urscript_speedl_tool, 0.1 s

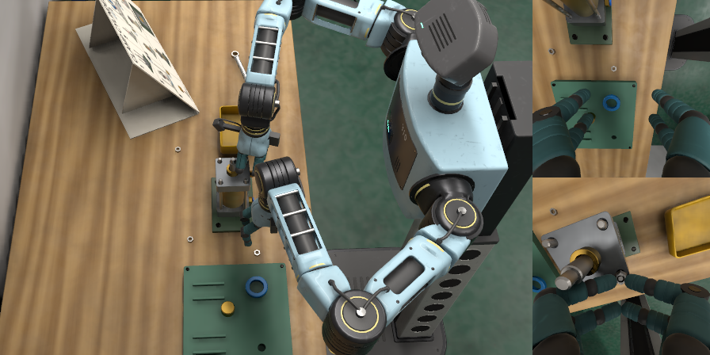R 33 1298 870, 0 100 0, 24 0 97, 7, tips 19 -12 109, 19 11 109, -19 7 109, -19 -7 109. L 70 1293 689, 0 100 1, 100 0 6, 76, tips 19 46 131, 19 -46 131, -19 -46 131, -19 46 131. Base. Camera 1447, 4 84 54, 100 -5 0

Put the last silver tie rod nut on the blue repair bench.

speedl(in_tool([0.000, 0.000, 0.000, 0.00, 0.00, 0.00]), a=5) # right
rq_move(251) # right
set_thumb([0.000, 0.047, -0.019]) # right
set_index([0.000, -0.037, -0.027]) # right
set_middle([0.000, 0.015, -0.019]) # right
set_ring([0.000, -0.015, -0.019]) # right
speedl(in_tool([0.000, 0.000, 0.000, 0.00, 0.00, 0.00]), a=5) # left
rq_move(83) # left
set_thumb([0.000, 0.000, 0.000]) # left
set_index([0.000, 0.000, 0.000]) # left
set_middle([0.000, 0.000, 0.000]) # left
set_ring([0.000, 0.000, 0.000]) # left
set_base([0.000, 0.000, 0.00])
